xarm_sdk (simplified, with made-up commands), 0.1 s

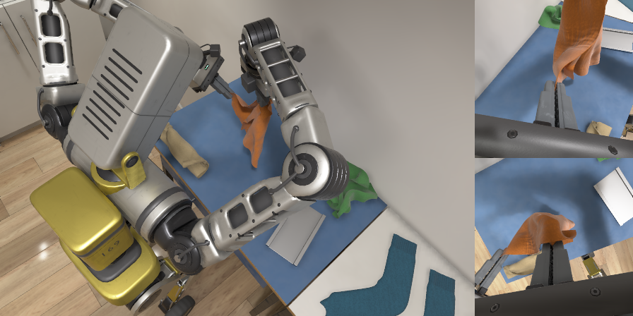R 408 -86 1176, 21 -7 -97, -30 -95 0, 2. L 428 39 1083, 37 -66 -66, -93 -26 -26, 2. Base. Camera -84 -361 1789, 45 28 -85, 67 -73 11
right.set_servo_cartesian([407.9, -85.9, 1176.2, 179.9, -12.9, -17.5])
right.set_gripper_position(15)
left.set_servo_cartesian([428.1, 38.7, 1083.4, -158.7, -45.1, -89.6])
left.set_gripper_position(14)
base.move(0.0, 0.0, 0.0)

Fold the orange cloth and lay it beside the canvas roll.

right.set_servo_cartesian([408.4, -78.3, 1169.0, 180.0, -13.2, -8.7])
right.set_gripper_position(0)
left.set_servo_cartesian([429.0, 53.8, 1088.0, -160.8, -43.1, -89.7])
left.set_gripper_position(39)
base.move(0.1, 0.0, 0.0)
